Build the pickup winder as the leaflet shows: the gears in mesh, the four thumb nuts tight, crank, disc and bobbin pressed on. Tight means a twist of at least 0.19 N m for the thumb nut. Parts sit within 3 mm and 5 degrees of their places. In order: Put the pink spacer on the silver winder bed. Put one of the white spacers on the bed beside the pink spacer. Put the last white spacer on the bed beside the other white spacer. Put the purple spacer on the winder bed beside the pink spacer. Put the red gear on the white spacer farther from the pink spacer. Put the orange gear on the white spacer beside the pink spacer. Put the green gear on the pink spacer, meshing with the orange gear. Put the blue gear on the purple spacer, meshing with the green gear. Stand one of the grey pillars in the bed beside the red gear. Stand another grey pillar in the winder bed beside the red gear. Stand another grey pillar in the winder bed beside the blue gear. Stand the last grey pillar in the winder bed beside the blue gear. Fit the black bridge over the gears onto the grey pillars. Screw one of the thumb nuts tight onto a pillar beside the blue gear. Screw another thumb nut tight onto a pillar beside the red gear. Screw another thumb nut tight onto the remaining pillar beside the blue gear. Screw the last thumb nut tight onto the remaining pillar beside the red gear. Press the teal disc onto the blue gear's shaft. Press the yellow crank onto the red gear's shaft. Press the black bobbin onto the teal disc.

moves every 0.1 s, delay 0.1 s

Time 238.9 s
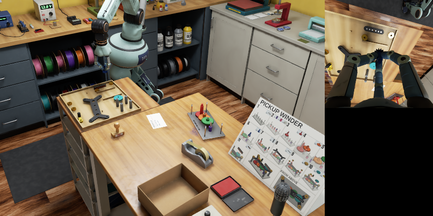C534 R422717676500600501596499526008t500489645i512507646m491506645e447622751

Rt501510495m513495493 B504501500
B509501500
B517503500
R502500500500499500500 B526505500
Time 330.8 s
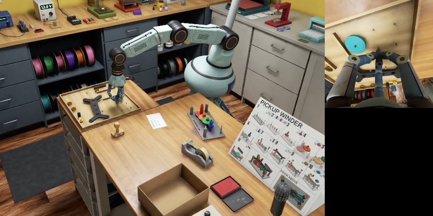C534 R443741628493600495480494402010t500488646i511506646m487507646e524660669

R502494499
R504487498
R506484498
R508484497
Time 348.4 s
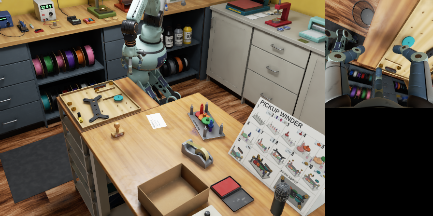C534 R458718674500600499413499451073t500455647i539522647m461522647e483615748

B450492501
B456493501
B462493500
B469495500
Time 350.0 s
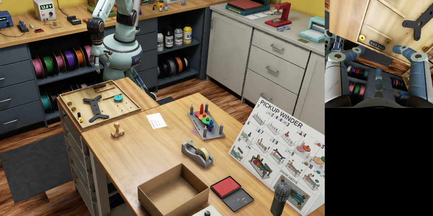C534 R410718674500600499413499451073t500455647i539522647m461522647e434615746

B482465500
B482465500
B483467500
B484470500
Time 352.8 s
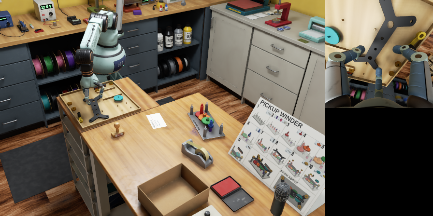C534 R411735620502600507406505465073t500455647i539522647m461522647e414659702

hold
hold
R501506499
R503513498501501499500
R504516498
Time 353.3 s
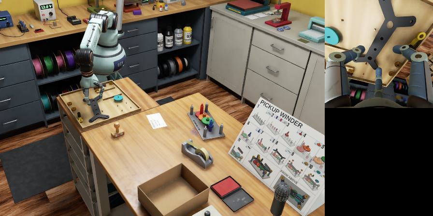C534 R411736620502600506406505466073t500455647i539522647m461522647e414660701

R503516498
R502511499
R501508499
R501507499
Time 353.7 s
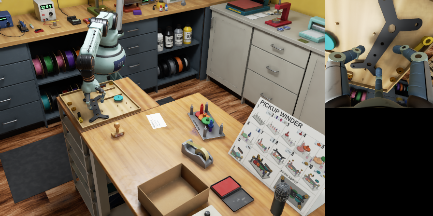C534 R412742619503600508406506466073t500455647i539522647m461522647e414665700

R500507500
R500507500
R499506500
R500505500
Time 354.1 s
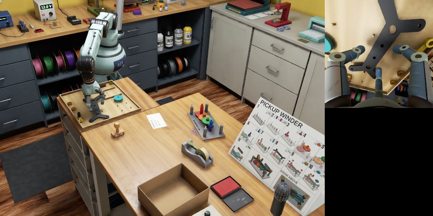C534 R412745619503600507406506466073t500455647i539522647m461522647e414667700

R500503500
R500502500
hold
hold
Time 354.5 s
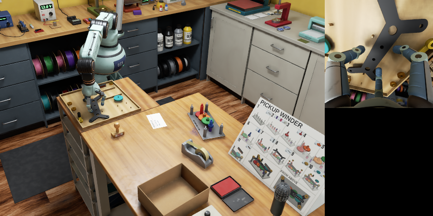C534 R412746619503600507406506466073t500455647i539522647m461522647e414667699

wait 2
R500502500
R500504501501500500500
R500505501
R500505501
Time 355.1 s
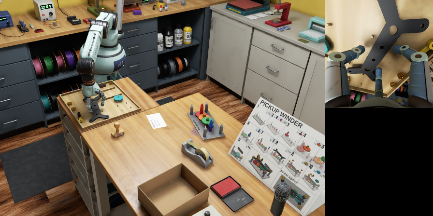C534 R412747619503600508406506466073t500455647i539522647m461522647e414668699

R500504501
hold
hold
hold
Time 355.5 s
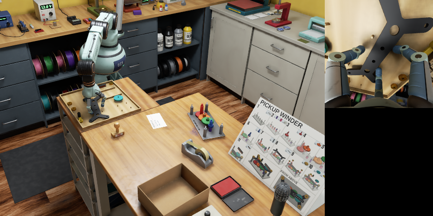C534 R412749619503600508406506466073t500455647i539522647m461522647e414668699

R500501499
R500503499
hold
hold
hold
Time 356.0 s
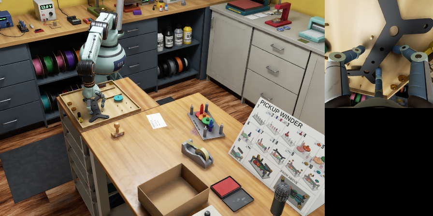C534 R412749619503600508406506466073t500455647i539522646m461522647e414669699

hold
hold
R500501500499500502500t500502500i497498500m503498499
R500502500498500503500t500506499i493496499m508496498
R501501500498500502500t500509498i489494498m511494497
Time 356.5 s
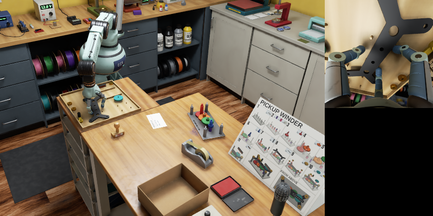C534 R412749619502600507406504466071t500456647i538522646m463521647e414668699

Rt500509498i489494498m510494498
R500500500t500498501i503502501m497502501
hold
Rm493504502
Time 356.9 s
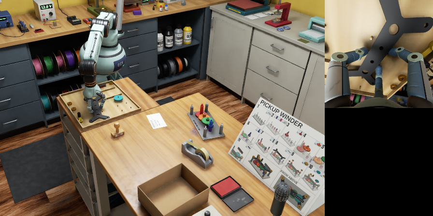C534 R412750619500600506406502466057t500462646i531518646m469518646e416666700

hold
Rt500505500i497498500m504498500
hold
Rt500506500i496498500
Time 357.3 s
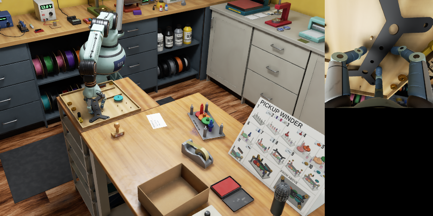C534 R412750619501600505406502466061t500462647i534519646m467520647e416666700

Rt500506500i496498500m504497500
Rt500506500i496498500m504497500
Rt500500499m504497500
Ri496497500m499500500
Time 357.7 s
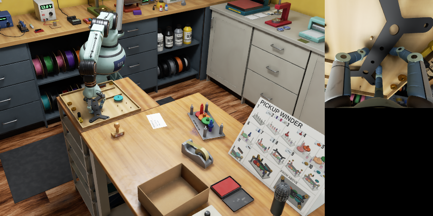C534 R412750619501600505406502466052t500466647i530518647m471517647e415666700

Rt500500499i496497500m499500500
Rt500501500i496497500
Rt500500501i496497500
Ri495497500
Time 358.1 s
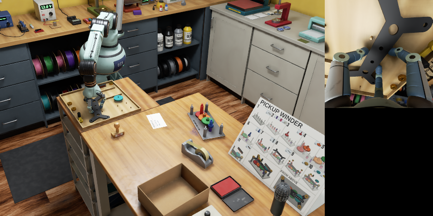C534 R412750619501600505406502466052t500465647i527517647m470517647e415666700

Ri495497500
R500498500t500506498i496497498m505497498
R500497500t500512496i490493495m513492496
R500494500t500518494i484489492m519489493
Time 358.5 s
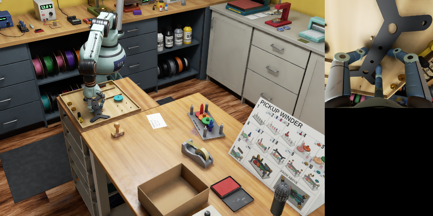C534 R412749619501600505406502466048t500465647i524515647m472516646e415666700

R500493500t500517494i485488492
R500493500t500519494i486486493m511490495
R500493501t500518495i488489494m510490495
hold
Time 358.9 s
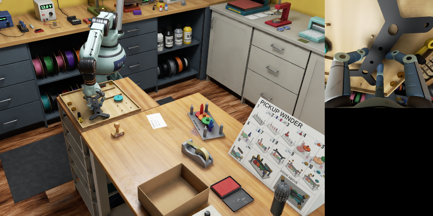C534 R412747619501600505406502466037t500466646i517514644m482514644e415664700

hold
R500500500i492488494
hold
hold
R499498500
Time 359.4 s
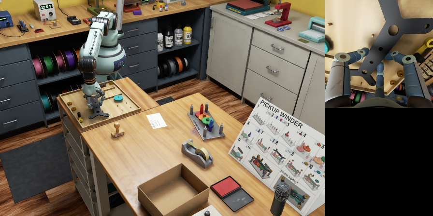C534 R412746619501600506406502466035t500466647i515515644m484514644e416663700

R499495499t500518494i493487495m507490496
R500491499
R501489500
R500488501
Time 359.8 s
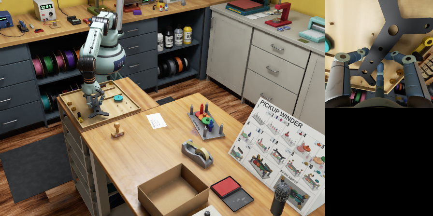C534 R412743619501600505406502466035t500466647i515514644m484514644e415662701

R499487501
R497483504499497498500i494486495m506490496
R495479508497494496500
R493476510496493496500
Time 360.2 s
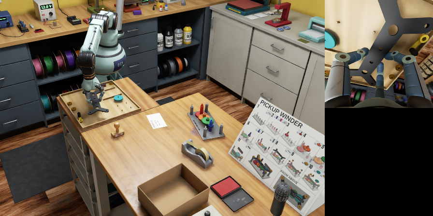C534 R412738620502600505407503465035t500466647i515514644m484514644e415658702

R493478510497493496500
R494485508498490498500
R494493506499487499500
R494496506500485500500
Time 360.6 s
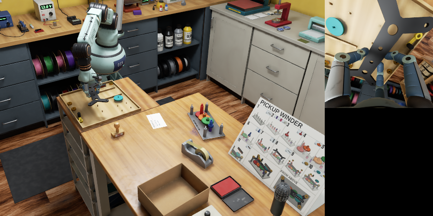C534 R409729624506600500412506453035t500466647i515514644m484514644e414645707

R494496506501485500500i494485495m505489496
R495496506501485500500
R495496506500485500500
R495496506500485500500
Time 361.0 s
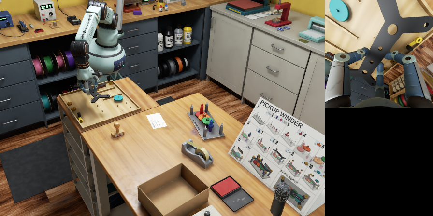C534 R406727626506600502425506435035t500465647i516514644m484514644e413643708

R495496506500485500500
R495497506500485500500
R495496506500485500500i490490494m508491495
R495496506501485500500
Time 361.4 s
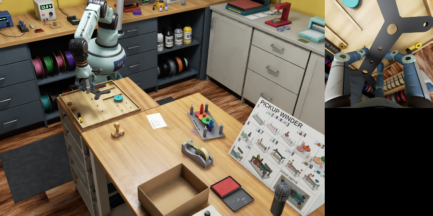C534 R404726629506600503442506419035t500465647i516513644m484514644e412640710

R495496506501485500500
R495497506500486500500
R495497506500485500500
R495496507500485500500
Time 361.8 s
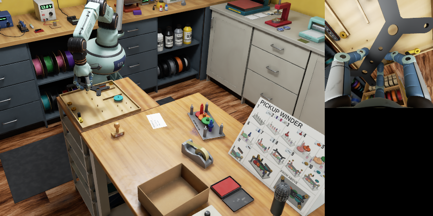C534 R402724631505600505461506408034t500466647i514514644m484514643e412638711

R495496507500485500500i492488494
R495496507500485500500
R494496506500485500500
R494496506500485500500
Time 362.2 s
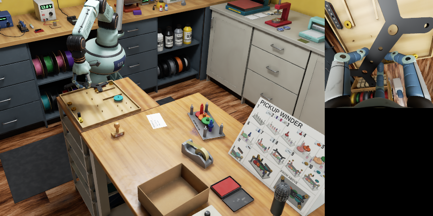C534 R400723634504600505483506402034t500466647i514514644m484514643e411635713

R495496507500485500500
R495496507501485501500
R495496507501485501500i493488495m507491496
R495496506500485500500
